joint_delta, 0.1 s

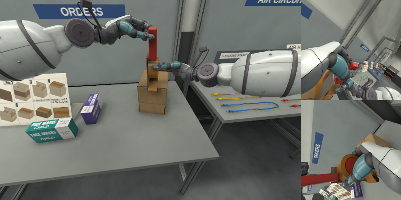R joints 136 51 -116 108 143 7 60, 817 -31 330, 10 100 0, 93 -9 -34, 101, tips 21 -2 154, 30 119 155, 6 119 155. L joints 123 52 -81 107 110 -13 53, 769 -2 486, -7 -96 -26, -96 14 -25, 20, tips 22 -33 153, 29 -75 155, 6 -73 154. Torso joints 382. Base. Head 0 38. Camera 240 0 565, 79 0 -62, 0 -100 0

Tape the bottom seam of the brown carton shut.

R499501502501498501499485t500525502i500482502m500488500 L499500500500500501499504t500502500i500496500m500496500 B500500500 E501500
